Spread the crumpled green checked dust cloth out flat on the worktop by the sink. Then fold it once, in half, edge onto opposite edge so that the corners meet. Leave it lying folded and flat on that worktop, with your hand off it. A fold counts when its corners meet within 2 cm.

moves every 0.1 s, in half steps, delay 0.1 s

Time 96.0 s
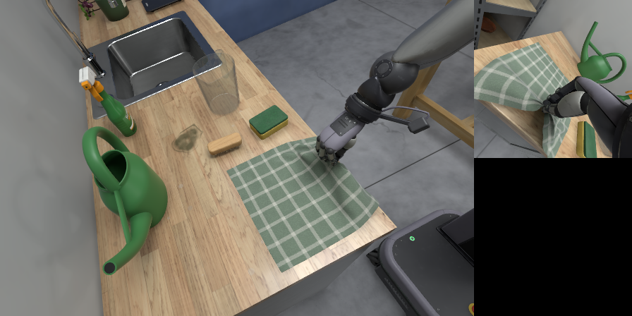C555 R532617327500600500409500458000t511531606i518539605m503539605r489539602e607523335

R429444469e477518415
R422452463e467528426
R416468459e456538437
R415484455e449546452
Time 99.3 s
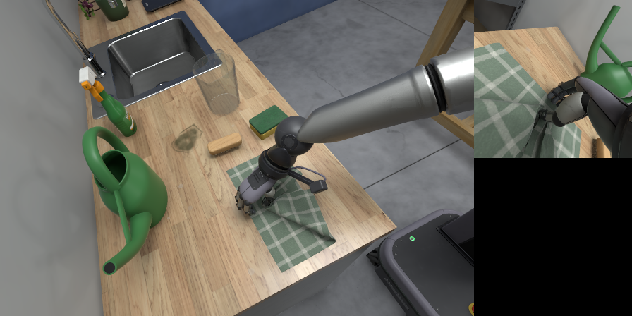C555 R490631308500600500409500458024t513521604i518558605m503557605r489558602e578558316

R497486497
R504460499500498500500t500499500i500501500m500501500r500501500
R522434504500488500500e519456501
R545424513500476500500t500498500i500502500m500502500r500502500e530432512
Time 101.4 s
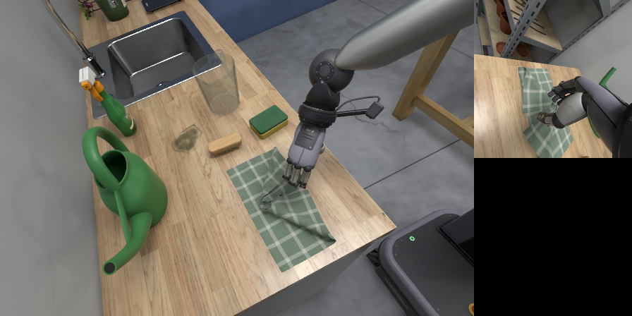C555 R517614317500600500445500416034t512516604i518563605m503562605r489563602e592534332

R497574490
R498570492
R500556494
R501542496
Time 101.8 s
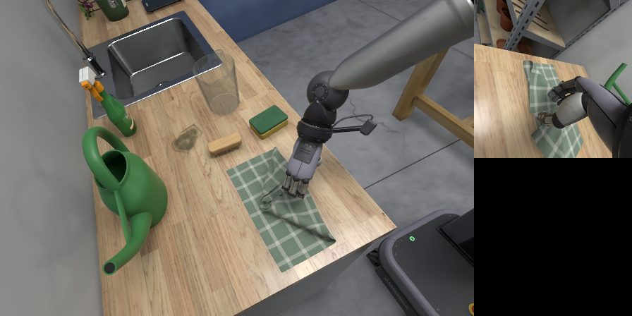C555 R517624316500600500445500417034t512516604i518563605m503562605r489563602e587539332

R503534497
R501528498
R501524498500502500500
R501516498
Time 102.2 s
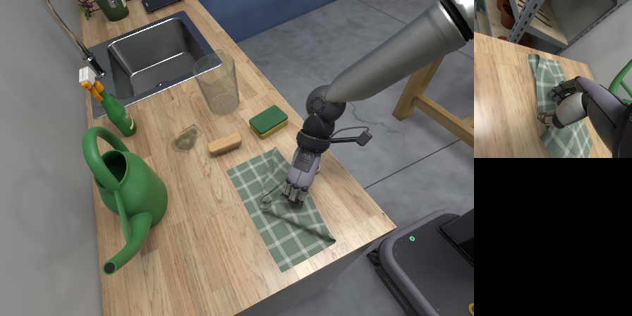C555 R517630315500600500445500417034t512516604i518563605m503562605r489563602e585541334

hold
hold
Rt500503500i500496500m500497500r500496500
Rt500504500m500496500r500495500
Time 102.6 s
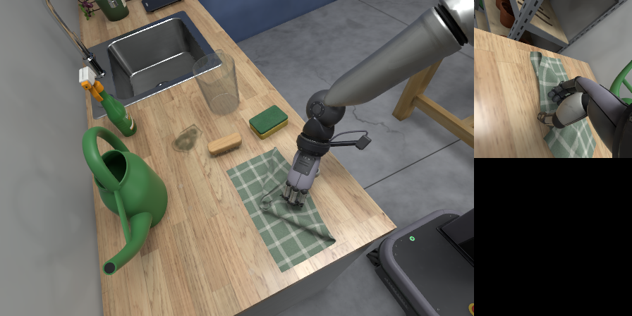C555 R517632315500600499444499417033t512516604i518562605m503562605r489563602e585542334

Ri500496500m500496500r500495500
Rt500504500i500496500m500496500r500495500
Ri500496500m500496500r500495500
Rt500503500i500496500m500496500r500495500
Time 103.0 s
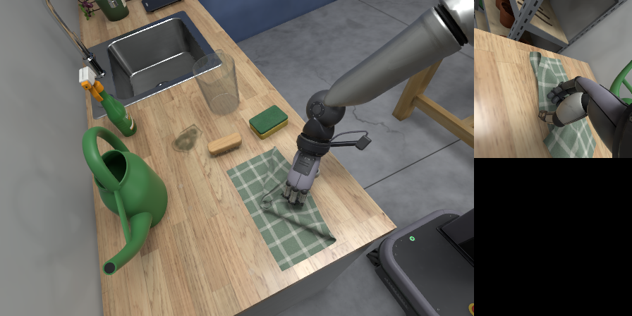C555 R517632315500600499444499417024t513521604i518558605m503557605r489556602e585542334

Rt500503500i500496500m500496500r500495500
Rt500503500i500496500m500496500r500495500
Rt500503500i500496500m500496500r500495500
Rt500503500i500496500m500496500r500495500
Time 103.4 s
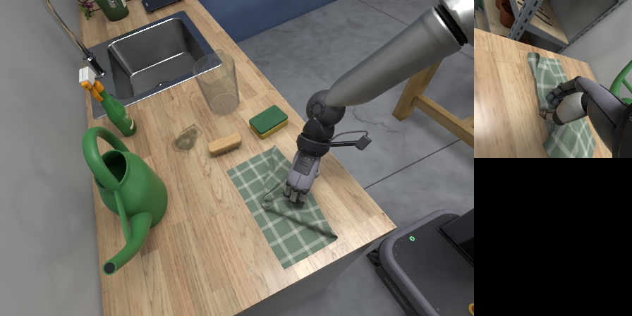C555 R517632315500600499444499417016t513524604i518553605m503552605r489550602e585542334

Rt500504500i500496500m500496500r500495500
Ri500496500m500496500r500495500
Rt500504500i500495500m500496500r500495500
Rt500504500i500495500m500496500r500495500
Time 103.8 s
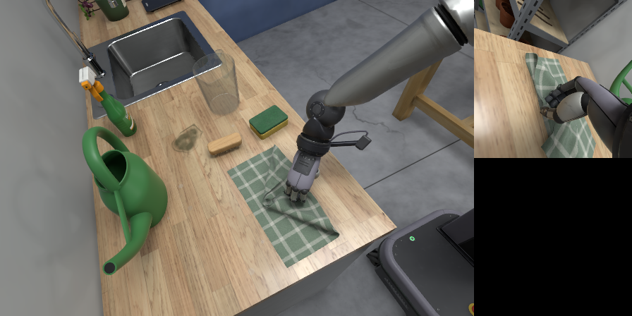C555 R517632315500600499444499417008t513527604i518548605m503548605r489544602e585542334

Rt500504500i500495500m500495500r500495500
Rt500505500i500495499m500495500
Rt500505500i500495499m500495500
Rt500506500i500496499m501495500
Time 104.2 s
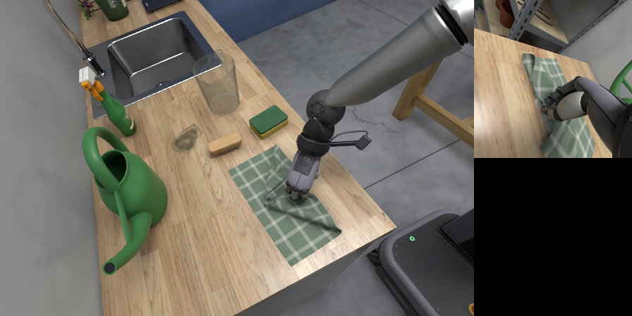C555 R517632315500600499444499417000t513530605i518543605m503543605r489539602e585542334

Rt500507500i500496499m501495500
Rt500506499i500499500m500498499
Rt501519493i499490496m500494497
Rt503532484i497482491m501490494
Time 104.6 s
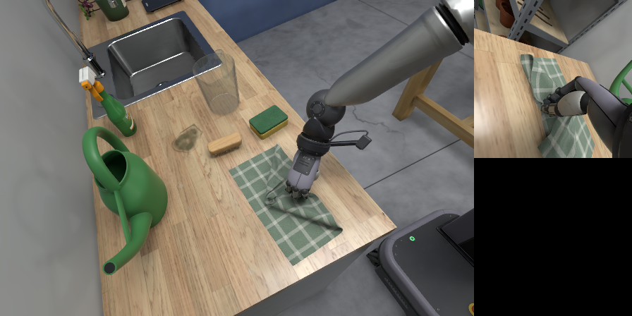C555 R517631315500600500444500417000t513532606i518543606m503541606r489538602e585542334

R502502499t505538477i496477488m502488493
R499488496t506531480
R498474494t506527482m501491495
R497458488
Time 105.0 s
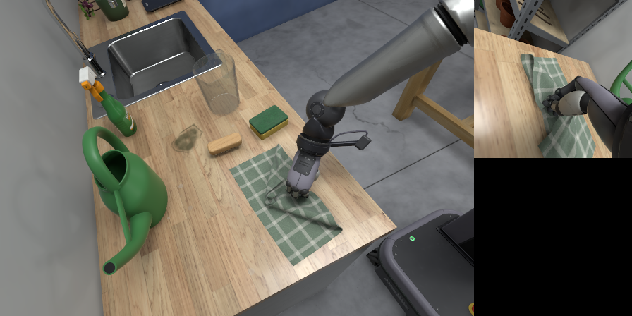C555 R517631315500600500444500417000t512544602i518539604m503537604r489538602e585541333

R496450486
R498448486e516480477
R499454488
R499466490
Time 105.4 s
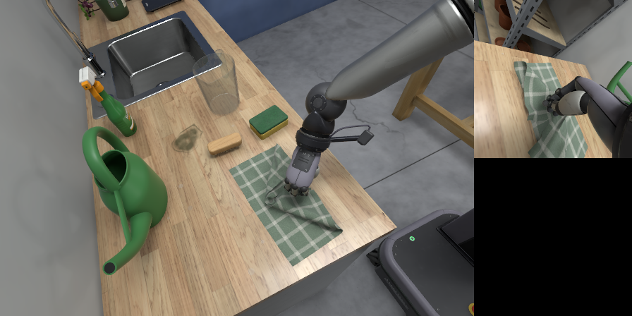C555 R516624313500600500444500417000t512544602i518539604m504536604r489538602e588538330

Rt500493502i500503501m499506501r500504500
hold
Rt499493502i501503501
R502498499t499499499i500498499m500502501
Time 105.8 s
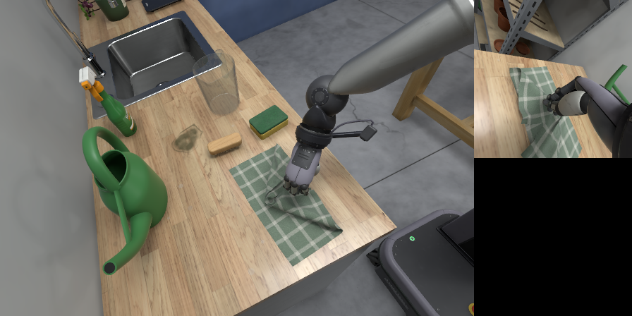C555 R516621313500600500444500417000t512542602i519543606m503538604r489541602e589537329

Rt499497500i500498500m500502502
Rt499497500
Ri501499499m499502501
R501498504500506500500t498496500i501501500m499504501r500501500
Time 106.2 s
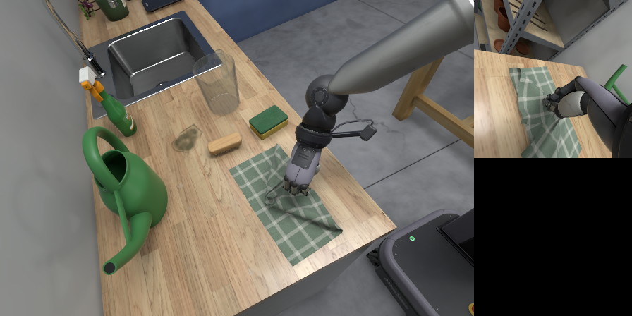C555 R516621313500600500444500417000t512541601i520541605m503538604r489542602e589537329

R502498508500514500500t498492501i502504501m499507502r500503500
R502498516501526502500t497487501i501508502m499510502r500507500
R501498520501536502500i502509502r500505500
R501498527500542500500t498488501i501511502m499508501r500506500
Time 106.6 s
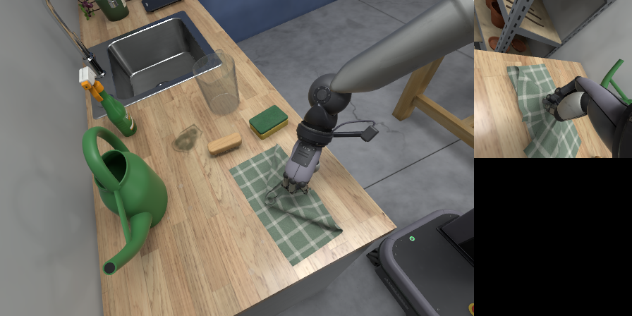C555 R515621315500600499435499424001t510532602i520544606m502546605r489547602e590536329

R500498529502546499500t500494501i500508501m500505500
R500498531502548499500t501495501i499508500m501506500r500505500
R500498531500550500500i500508500
R502498531500550500500t502496501i500507499m501505500r500505500e515490477
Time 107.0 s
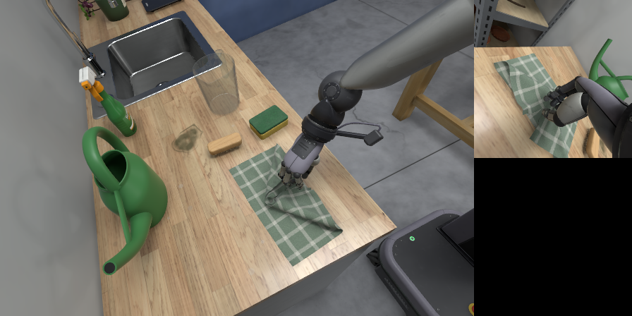C555 R515621320500600500418500443015t510525603i520552607m503553605r489553602e592534328

R502498531500550500500i499505499e513492472
R500498531501550502500t501496501i498504499m500504500r500505500
R500498529501550502500i499503500m500504500
R500500531500550500500t501496501i499504500m500504500r500504500
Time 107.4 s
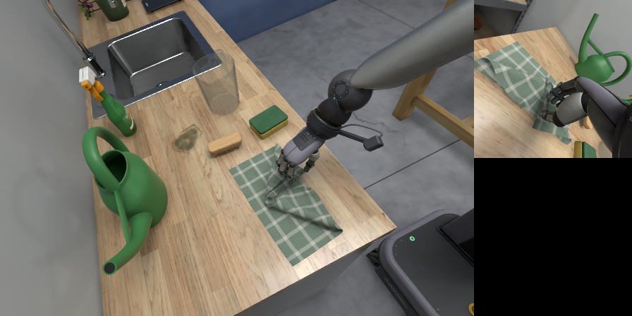C555 R515621325500600500405500467024t511521604i519558606m503557605r489558602e594532324

R500502531500550500500m500504500r500504500
R500506529502548499500t501496500i499504499m500504500r500504500
R501514527502544499500
R501528520502534499500
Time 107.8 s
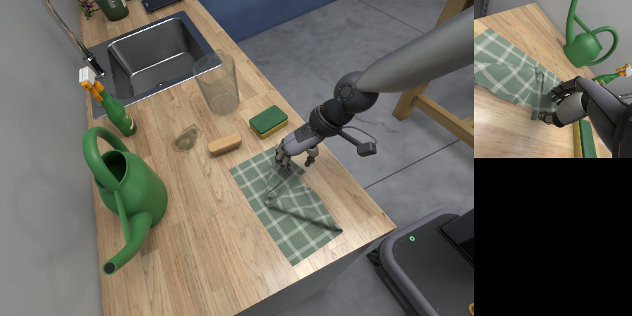C555 R515622329500600500400500493033t512517604i518562605m503562605r489562602e595533317

R501538512500522500500t500499500
R502542506500512500500e481514515
R503536503e484510523
R502530499e485508529
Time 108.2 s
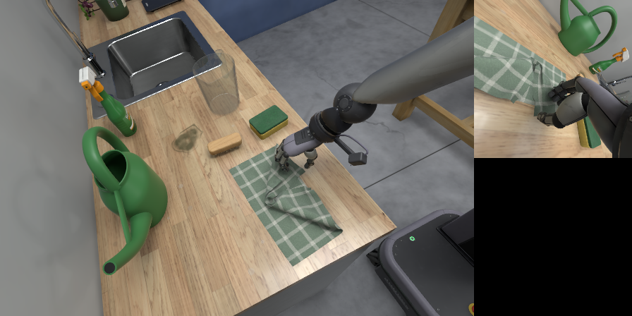C555 R515628331500600500400500503034t512516604i518563605m503563605r489563602e592536318

R504526499e488504530
hold
R502510499
hold
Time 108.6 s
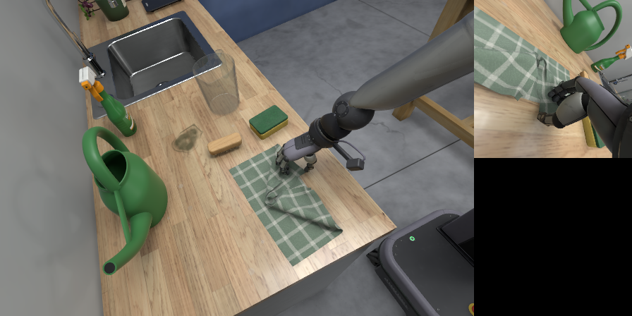C555 R515632331500600500400500503034t512516604i518563605m503563605r489563602e591536322

Rt500504500i500496500m500496500r500495500
Rt500505500m500495500
Ri500495500m500495500r500495500
Rt500504500i500495500m500495500r500495500
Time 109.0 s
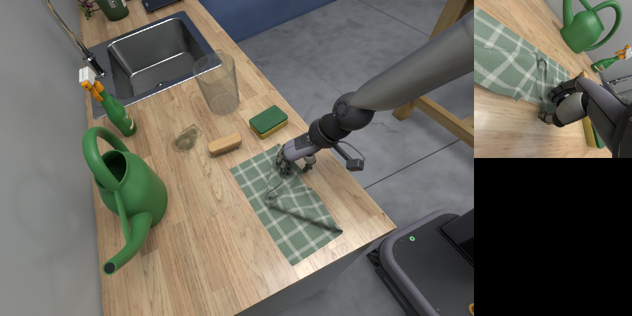C555 R515632331500600500400500503026t512520604i518559605m503558605r489558602e591536322

Rt500503500m500495500r500495500
Rt500503500i500495500m500495500r500495500
Rt500504500i500495500m500495500r500494500
Rt500504500i500495500m500495500r500494500
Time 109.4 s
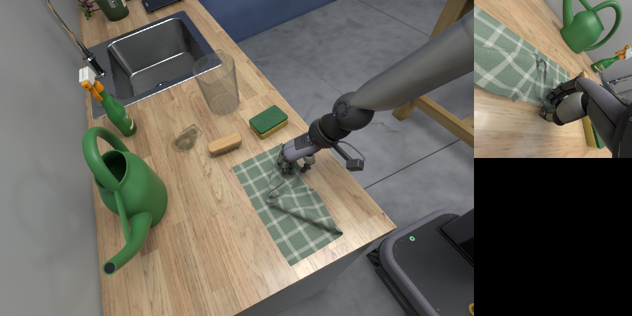C555 R515632331500600500400500503017t513523604i518553605m503552605r489552602e591536322

Rt500504500i500495500m500495500r500494500
Rt500504500i500495500m500495500r500494500
Rt500504500i500495500m500495500r500494500
Rt500504500i500495500m500495500r500494500
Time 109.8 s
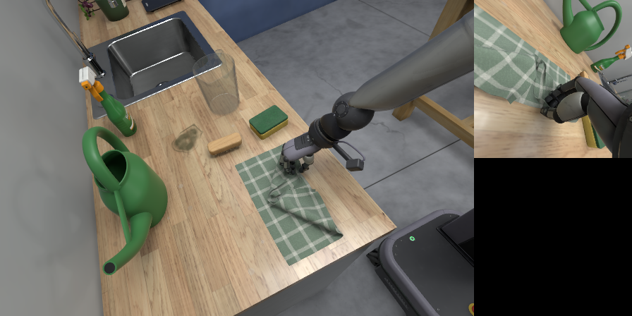C555 R515632331500600500400500503007t513528604i518548605m503546605r489544603e591536322

Rt500505500i500495500m500495500r500494500
Rt500505500i500494499m500495500
Rt500506500i500494499m500495500
Rt500507500i500494499m500495500
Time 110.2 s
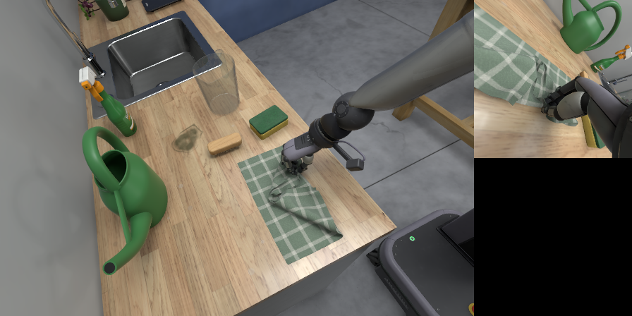C555 R515631331500600500400500503001t512529605i518544606m503542606r489539603e591536322

Rt500505499i500496499m500499499
Rt502520493i499489496m501494497
Rt504533484i498482491m502490494
Rt506541476i497477487m502487493
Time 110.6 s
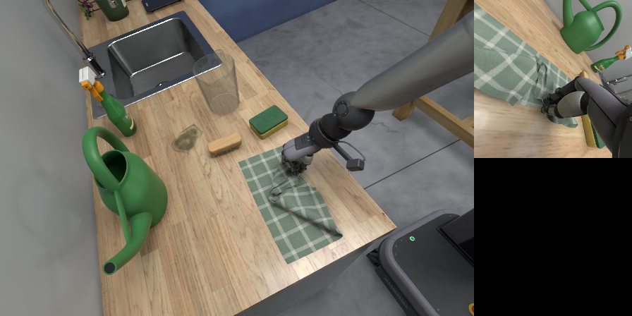C555 R515631331500600500400500503000t512530606i518542606m502541606r489538603e591536322

R502500499i497478488
R498490501t506540477
R494478500
R489462499m502487493
R487450499
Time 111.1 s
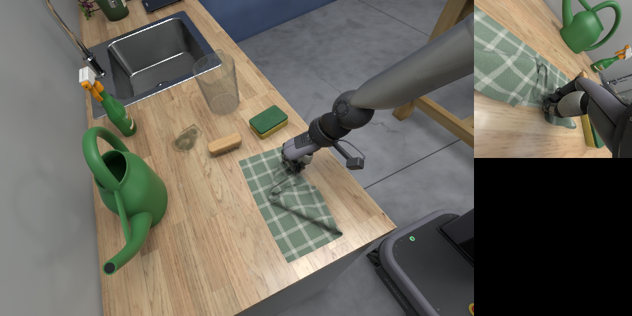C555 R514630332500600500400500503000t512534605i518543606m503540606r489538603e591537318

R490446501
R492452500
R494468502
hold
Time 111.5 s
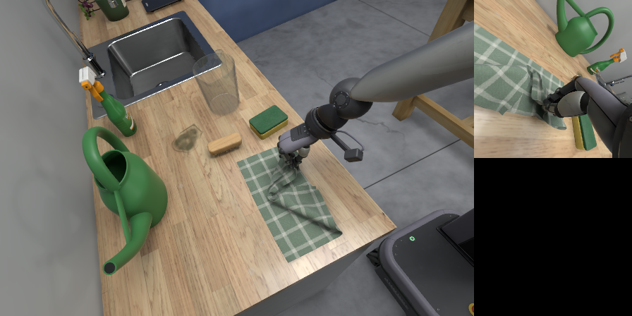C555 R512622332500600500400500503000t512534605i518542606m503539606r489538603e593536313

R499492498
hold
hold
hold
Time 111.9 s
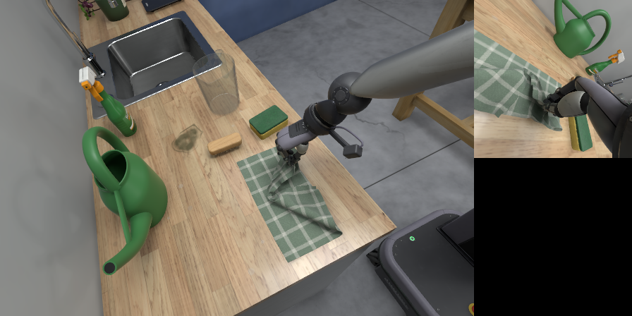C555 R512621332500600500400500503000t512534605i518543606m503539606r489538603e594537312

hold
hold
hold
hold
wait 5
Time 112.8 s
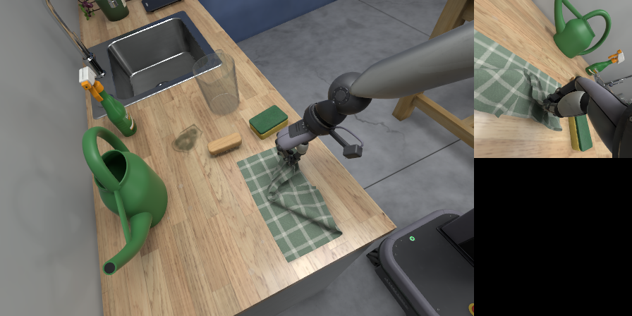C555 R512621332500600500400500503000t512534605i518543606m503539606r489538603e594537312

hold
hold
hold
hold
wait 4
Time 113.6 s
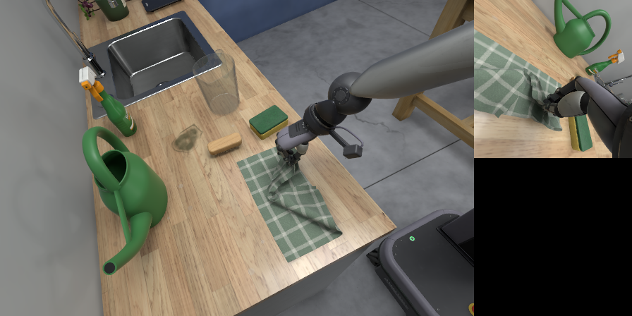C555 R512621332500600500400500503000t512534605i518543606m503539606r489538603e594537312

hold
hold
hold
hold
hold
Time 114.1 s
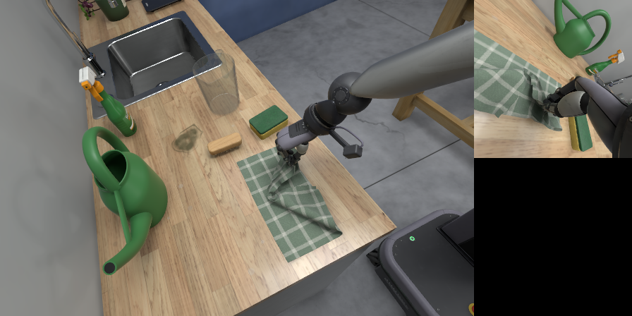C555 R512621332500600500400500503000t512534605i518543606m503539606r489538603e594537312

hold
hold
hold
hold
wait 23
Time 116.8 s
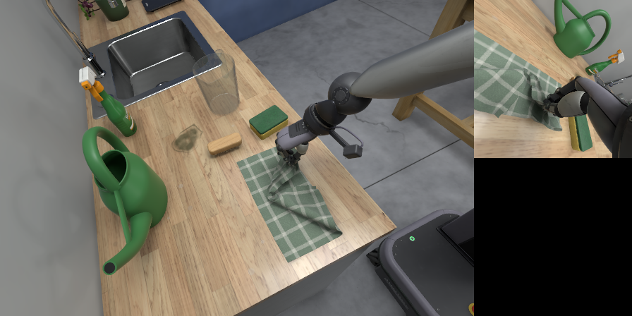C555 R512621332500600500400500503000t512534605i518543606m503539606r489538603e594537312

hold
hold
hold
hold
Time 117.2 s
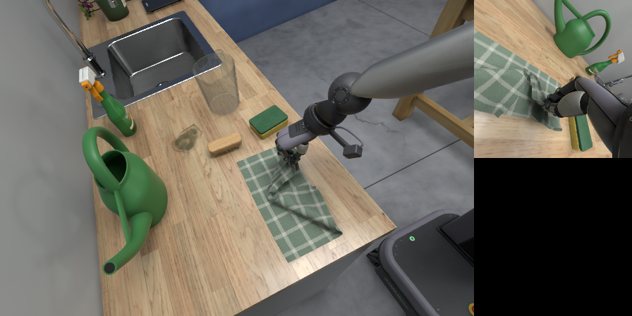C555 R512621332500600500400500503000t512534605i518543606m503539606r489538603e594537312

hold
hold
hold
hold
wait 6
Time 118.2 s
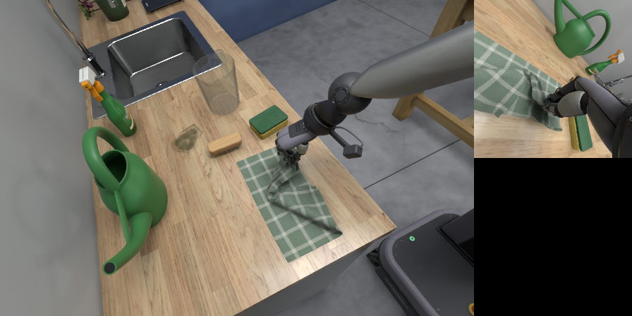C555 R512621332500600500400500503000t512534605i518543606m503539606r489538603e594537312

hold
hold
hold
hold
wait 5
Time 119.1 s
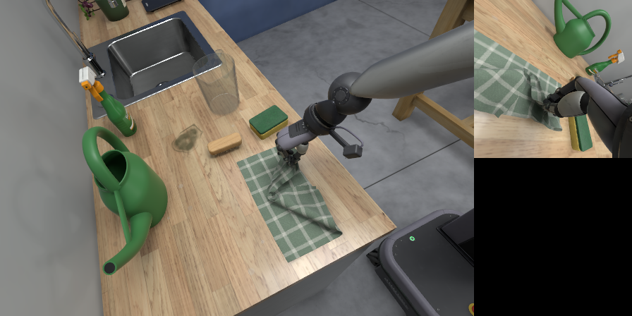C555 R512621332500600500400500503000t512534605i518543606m503539606r489538603e594537312

hold
hold
hold
hold
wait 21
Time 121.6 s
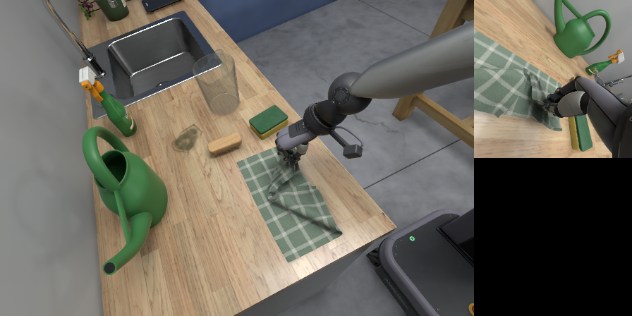C555 R512621332500600500400500503000t512534605i518543606m503539606r489538603e594537312

hold
hold
hold
hold
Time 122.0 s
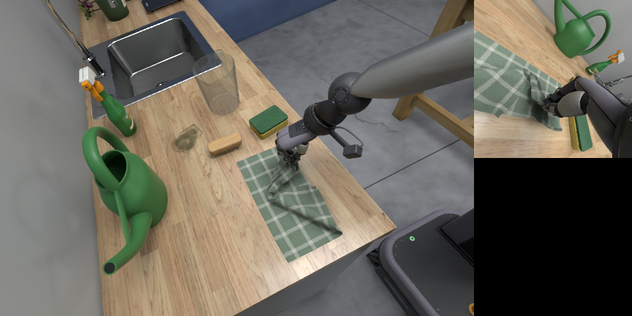C555 R512621332500600500400500503000t512534605i518543606m503539606r489538603e594537312

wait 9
R485488506501508502500
R466480511501516502500
R445472517500522500500
R432472518500528500500
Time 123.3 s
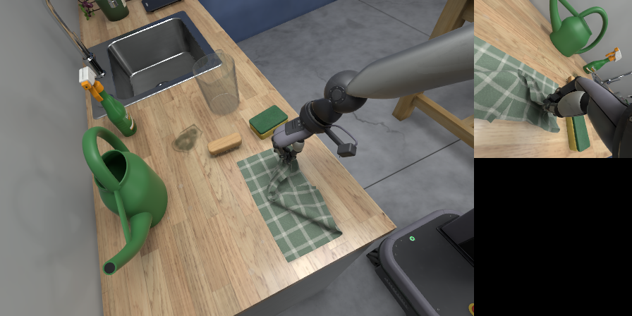C555 R507619333500600500400500510000t512534605i518543606m503539606r489538603e592540309

R427482520500530500500
R425494521501532502500
R427512520501532502500
R429526519500530500500
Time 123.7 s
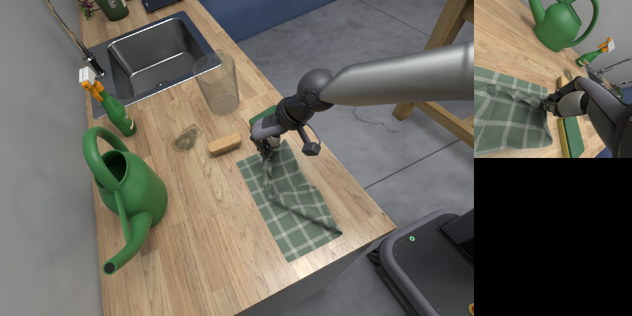C555 R495617337500600500404500526000t513535605i518543606m503538606r489538603e585552306

R440534516500524500500
R452538513500518500500
R466538511501512502500
R475536509i497476487
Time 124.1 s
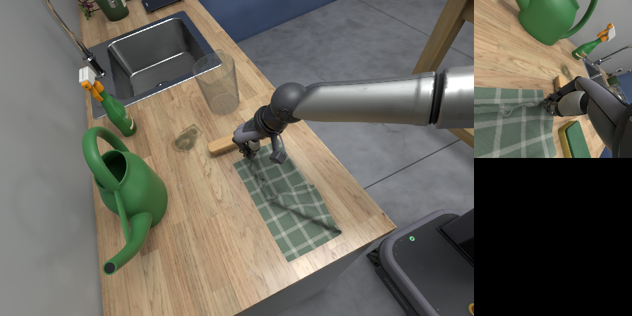C555 R486623340501600500407501537000t512538604i518544606m504534603r489538603e578564309

R481534507501504502500
R487532506
R492524502
hold
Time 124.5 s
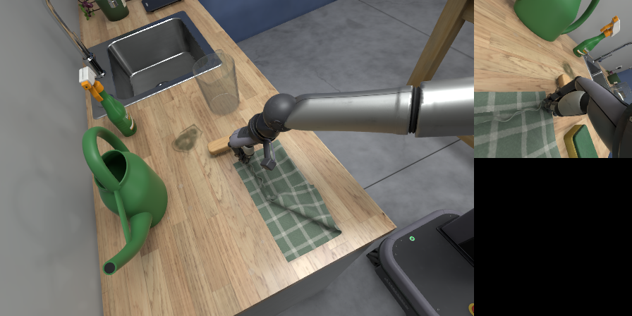C555 R484629341500600500408500539000t512538604i518544606m504534603r489538603e576569312

hold
R502498499
hold
hold
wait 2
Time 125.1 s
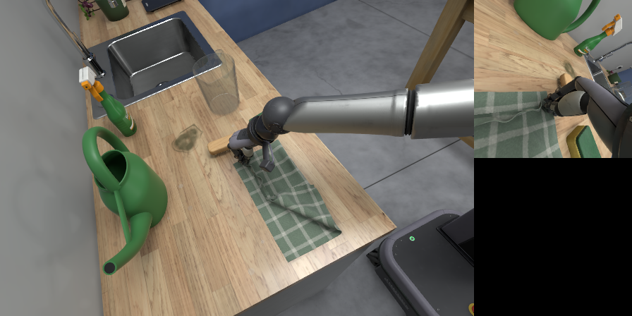C555 R483630341500600500408500539000t512538604i518544606m504534603r489538603e575570312

Rt505528483i497479490m501496497r500502500
Rt502512494i499492496m499508502r499509501
Rt501491500i499509500m499519502r499516500
Rt500482501i499514500m499520503r499516500
Rt501479501i498516499m500513501r501510499
Rt500486501i499508499m501509500r501506499
